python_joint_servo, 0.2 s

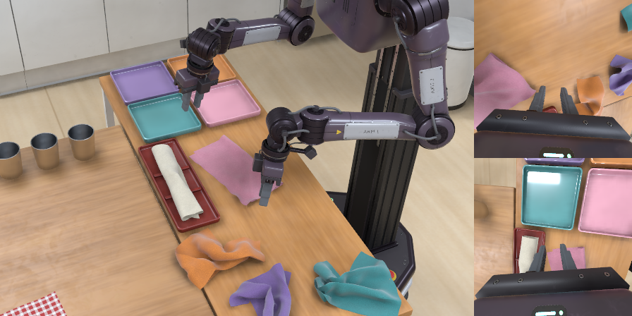R joints 2 4 -13 106 -24 -103 -64, 460 -156 134, 14 -13 -98, -98 -18 -11, 28. L joints -13 15 -18 113 4 -85 -8, 404 187 71, 22 10 -97, 43 88 18, 30. Torso joints 791. Base. Camera 1023 1300 1339, -33 -67 -67, -91 42 3
right.servo_j([0.044, 0.064, -0.225, 1.853, -0.417, -1.795, -1.118])
right.gripper.move(0.028)
left.servo_j([-0.235, 0.265, -0.322, 1.965, 0.068, -1.487, -0.140])
left.gripper.move(0.030)
torso.move(0.791)
base.move(0.000, 0.000, 0.000)

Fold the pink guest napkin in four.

left.servo_j([-0.271, 0.269, -0.267, 2.019, -0.009, -1.487, -0.249])
